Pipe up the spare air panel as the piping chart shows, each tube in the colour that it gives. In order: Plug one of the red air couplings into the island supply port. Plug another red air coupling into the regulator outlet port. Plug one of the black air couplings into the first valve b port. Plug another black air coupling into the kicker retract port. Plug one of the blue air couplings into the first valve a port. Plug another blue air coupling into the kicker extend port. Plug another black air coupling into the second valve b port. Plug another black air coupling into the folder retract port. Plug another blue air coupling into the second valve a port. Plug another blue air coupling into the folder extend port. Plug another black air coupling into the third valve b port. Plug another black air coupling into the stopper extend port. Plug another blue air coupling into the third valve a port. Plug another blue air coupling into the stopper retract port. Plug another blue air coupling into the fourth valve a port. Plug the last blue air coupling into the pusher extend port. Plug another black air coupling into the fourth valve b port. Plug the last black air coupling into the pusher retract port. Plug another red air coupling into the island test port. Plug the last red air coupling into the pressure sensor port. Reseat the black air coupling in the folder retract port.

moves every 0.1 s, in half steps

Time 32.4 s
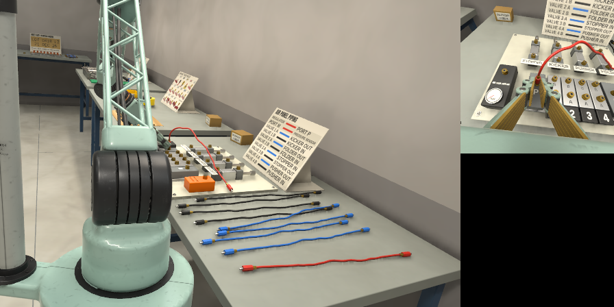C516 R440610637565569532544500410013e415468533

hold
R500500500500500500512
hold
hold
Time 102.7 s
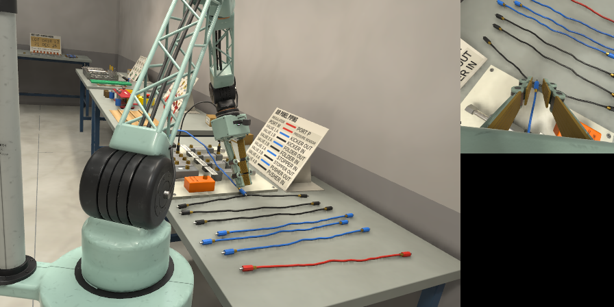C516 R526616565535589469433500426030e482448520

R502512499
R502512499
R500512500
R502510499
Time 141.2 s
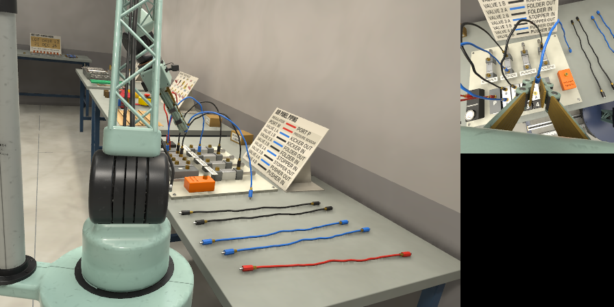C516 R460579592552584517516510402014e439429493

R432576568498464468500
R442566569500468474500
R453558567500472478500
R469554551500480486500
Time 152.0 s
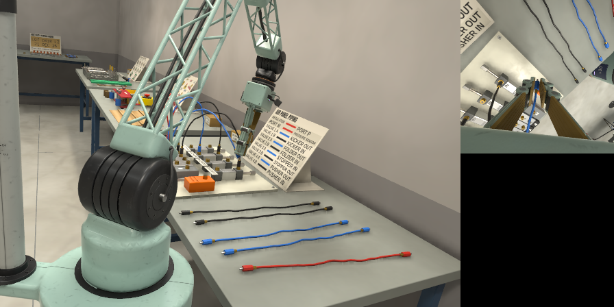C516 R520588574476595482462474411014e500439502

R465502549533480555500
R462512551536480555500
R457524552537480552500
R457536552537484550500
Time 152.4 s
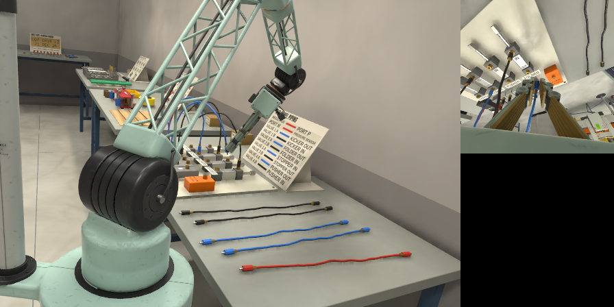C516 R511590585444583496487487402014e513447507

R470548539529490536500
R485556522518496524500
R494550509510500512500
R499538503
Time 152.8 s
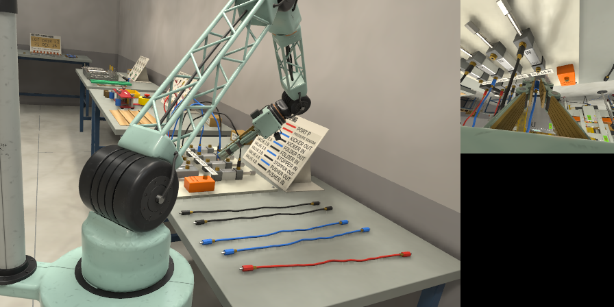C516 R507601590429571503494499400014e522458515

R502520499
hold
hold
hold
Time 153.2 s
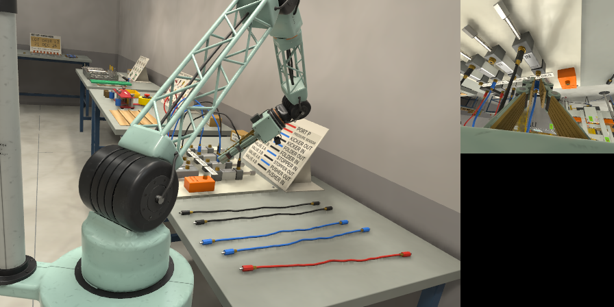C516 R507603590430571505493500400014e523459516

R500502500
R500506500
R500510500
R500512500
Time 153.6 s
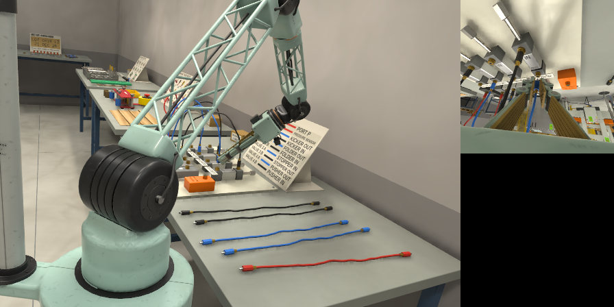C516 R507604590430571504494500400014e523460516

R500512500
R500512500
R500512500
R500512500
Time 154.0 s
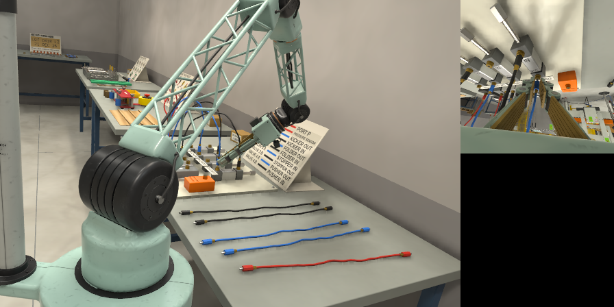C516 R507607590429571504494500400014e524461518

R500512500500500500500
R500514500
R500516500
R500518500
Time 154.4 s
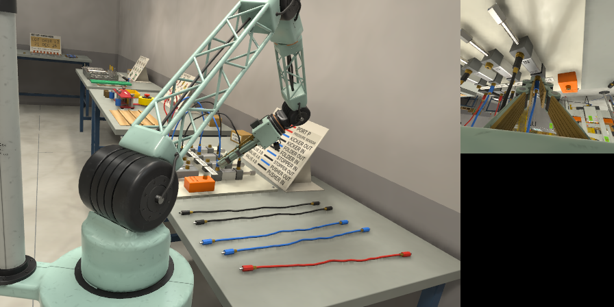C516 R507608590428570505494500400014e525463518

R500522500
R498520501
hold
hold
R500506500
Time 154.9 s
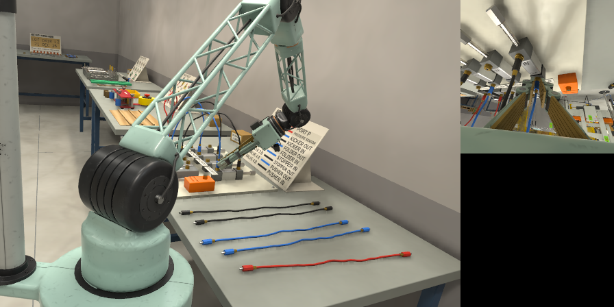C516 R507609590428569505494500400014e526464519

R500498500
hold
R500498500
hold
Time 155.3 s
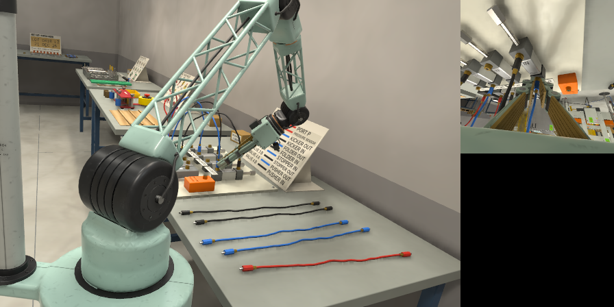C516 R507609590430571505494500400014e524462518

hold
R500498500500500500511
hold
hold
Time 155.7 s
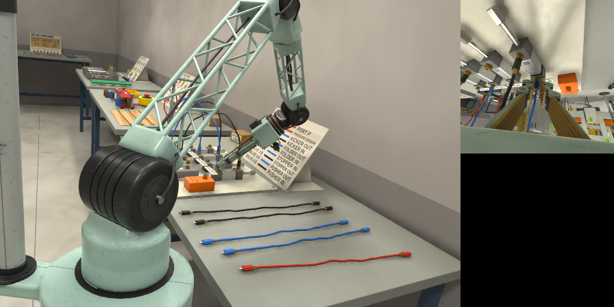C516 R507609590429571504494500400018e524463518

hold
hold
hold
R507492500
R519480500
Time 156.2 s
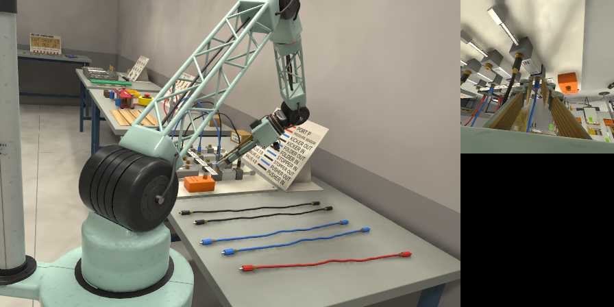C516 R507609590429571504494500400025e525462518

R533462495
R541448490
R534446468500496500505
R512456430498490501500
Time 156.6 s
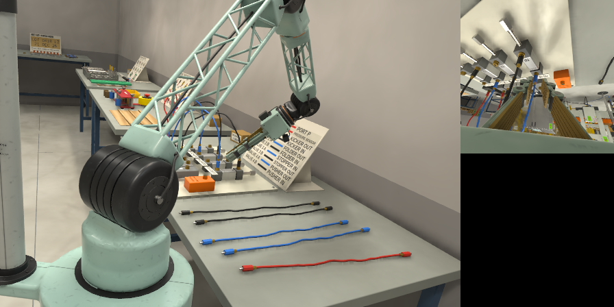C516 R515598587430571504494500400025e526457512

R488468405497484502500
R474482395497482502500
R464492394497480502500
R459494393497478502500
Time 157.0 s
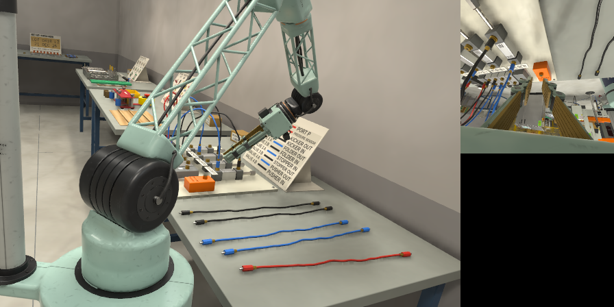C516 R511594568429570498503500400030e523448502

R456496393496476501500
R457498392496476501500
R457500394497476499500
R455504395497476499500
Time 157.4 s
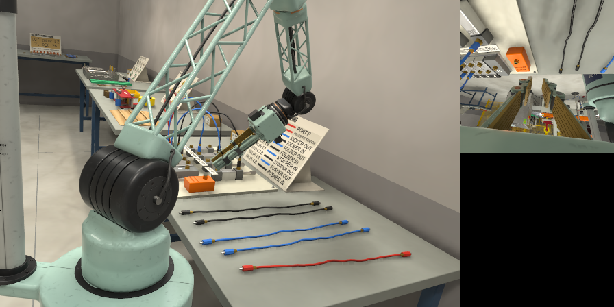C516 R501593542430570487520501402030e518440494

R454512397496476501500
R454524401496476501500
R455540417496478501500
R459556438496484498500
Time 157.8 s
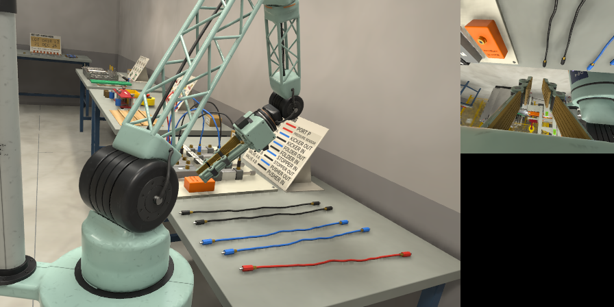C516 R491598521433570477534501406030e514437491

R469566463496488498500
R475562480498492497500
R483556492499494496500
R488544493
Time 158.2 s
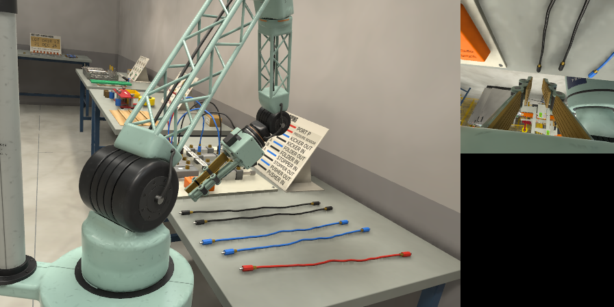C516 R485612515435571472539500408030e516443500

R492530496
hold
hold
hold
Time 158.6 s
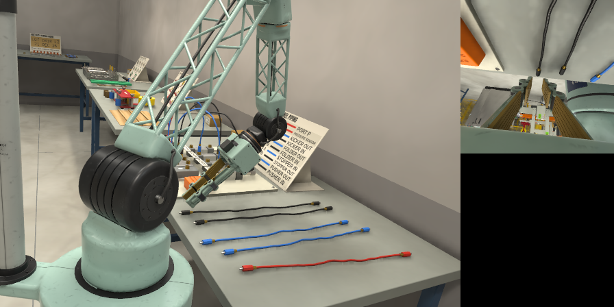C516 R484616515436571472540500408030e516445503

hold
R496514498500502500500
R492528496502502499500
R492530496502502499500
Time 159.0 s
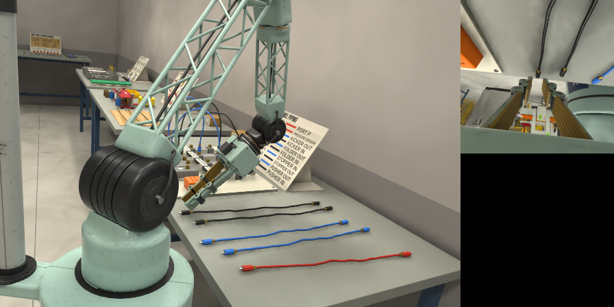C516 R483619514436571473539500408030e517447504

R492524496
R494518499
R496512501
R499506498
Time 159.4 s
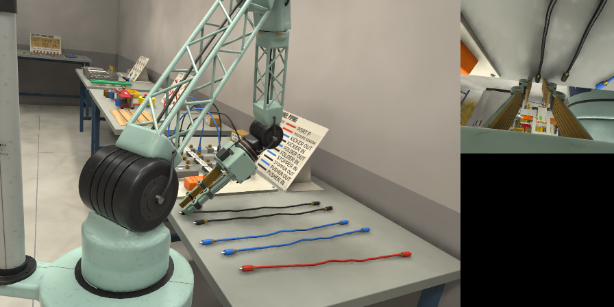C516 R482623514436572473539500408030e518449507

R499502498
hold
R500500500500500500470
hold
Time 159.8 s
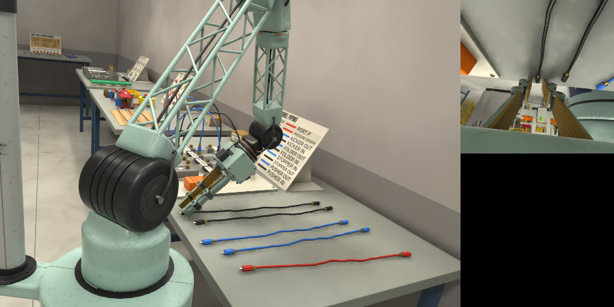C516 R482623513436572473538500408030e518449507

hold
hold
hold
hold
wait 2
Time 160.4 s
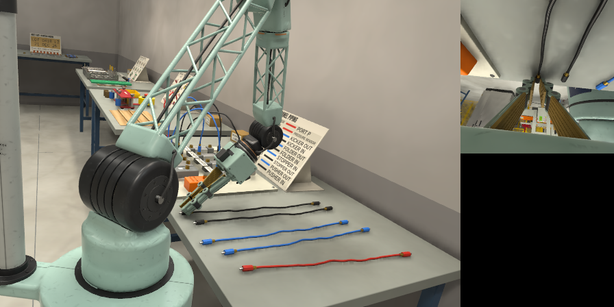C516 R482623513436572473538500408014e518449507

R500480500
R500456500499500498500
R497430502500502493500
R493416507500502488500
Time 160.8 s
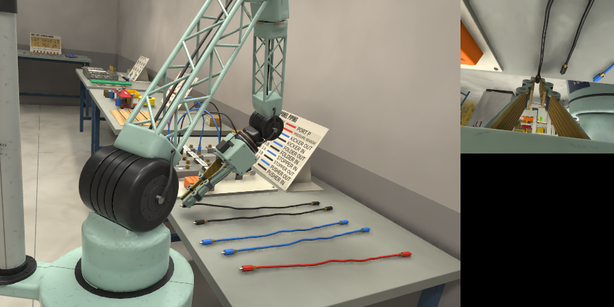C516 R482614514437574474537499407014e513442500

R487412516498500482500
R483418525499498477500
R478422529501498476500
R473422532503502472500
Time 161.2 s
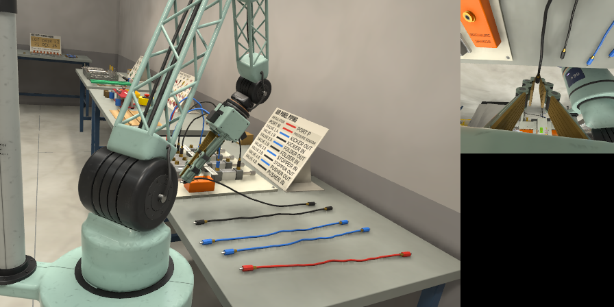C516 R478596518452584474537493407014e492425482

R471424536506504470500
R470426539510508467500
R470428541513518465500
R469430547517526465500
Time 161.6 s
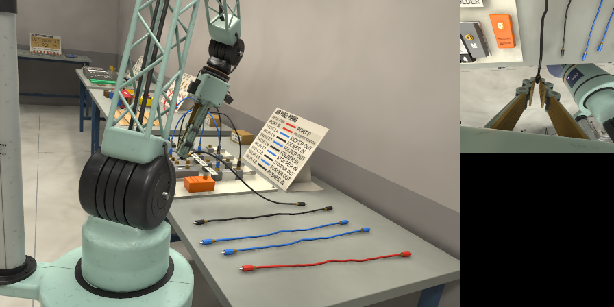C516 R472579527475595482527489404014e472414462

R470440556523528466500
R471456562525526469500
R475474567526524471500
R478488569527522472500
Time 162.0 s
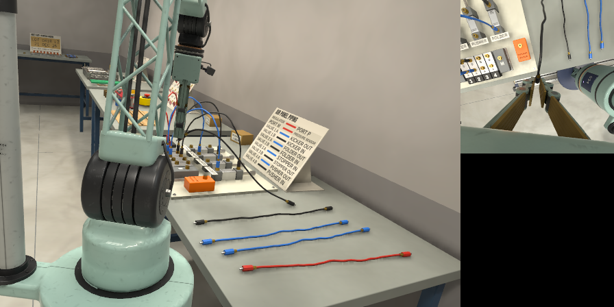C516 R466569540499600501506501400014e462410447

R481504573527516475500
R485516575526510474500
R487526575522502471500
R487534578518494469500
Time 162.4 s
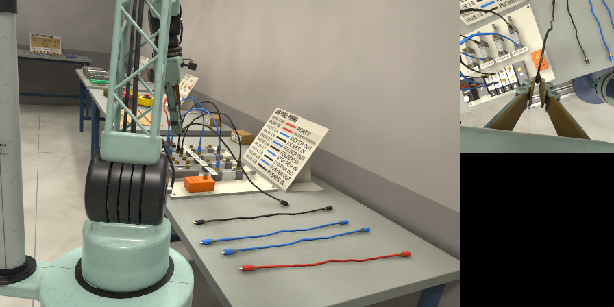C516 R462571556520597516500517401014e455412454

R489542581514486467500
R491548588510478465500
R493552595505468461500
R497556600503462457500
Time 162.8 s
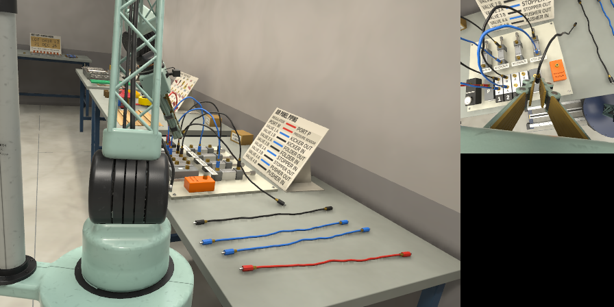C516 R460581575540588526520519404014e445420476

R500556605502458456500
R503554603500458460500
R509550594499464465500
R511548579499470472500
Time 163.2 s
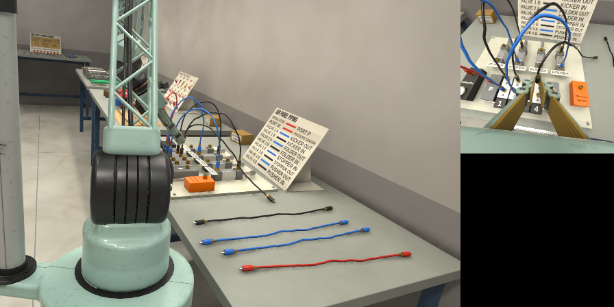C516 R460592598555575536550506413014e434434500

R510550556500478481500
R509552532500486488500
R507546514501492494500
R506534501
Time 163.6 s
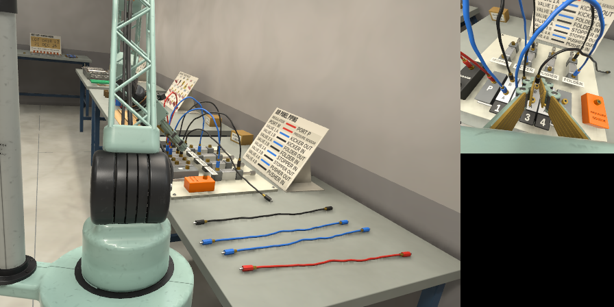C516 R461602607558570542559500419014e430443511

R505518497
hold
hold
R502502499
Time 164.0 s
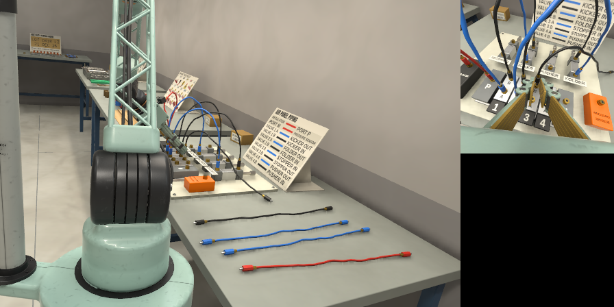C516 R461604606557570543559500420014e430443513

hold
hold
R502506499502500496500
R502510499503500493500
